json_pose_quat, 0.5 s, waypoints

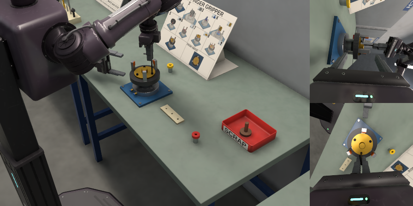R 474 -70 184, 0 0 -100, 86 51 0, 5. L 425 69 107, 34 -94 0, 0 0 100, 86. Base. Camera -347 -1036 963, 51 59 -63, 73 -68 -4
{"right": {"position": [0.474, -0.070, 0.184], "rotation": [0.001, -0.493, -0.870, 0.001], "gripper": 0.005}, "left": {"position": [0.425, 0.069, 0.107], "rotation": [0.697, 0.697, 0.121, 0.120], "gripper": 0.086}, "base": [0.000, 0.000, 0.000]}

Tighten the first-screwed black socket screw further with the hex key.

{"right": {"position": [0.476, -0.070, 0.184], "rotation": [0.002, -0.653, -0.757, -0.003], "gripper": 0.000}, "left": {"rotation": [0.696, 0.697, 0.121, 0.120]}}
